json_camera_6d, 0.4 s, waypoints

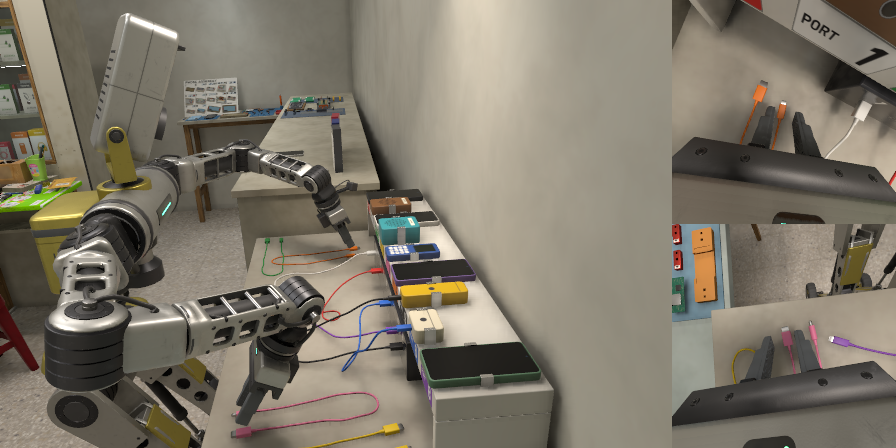R -147 296 785, -44 86 26, -16 -36 92, 30. L 34 48 1389, 41 80 43, 29 34 -90, 26. Base. Camera 610, -6 -93 -37
{"right": {"position": [-0.147, 0.296, 0.785], "rotation": [-0.883, -0.364, -0.295, -0.161, -0.355, 0.921], "gripper": 0.030}, "left": {"position": [0.034, 0.048, 1.389], "rotation": [0.863, -0.496, 0.096, 0.293, 0.335, -0.895], "gripper": 0.026}, "base": [0.000, 0.000, 0.000]}

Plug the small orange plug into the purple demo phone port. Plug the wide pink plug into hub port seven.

{"right": {"position": [-0.147, 0.332, 0.799], "rotation": [-0.881, -0.359, -0.308, -0.177, -0.354, 0.918], "gripper": 0.030}, "left": {"position": [0.037, 0.079, 1.403], "rotation": [0.865, -0.493, 0.089, 0.285, 0.337, -0.897], "gripper": 0.026}, "base": [0.000, 0.000, 0.000]}
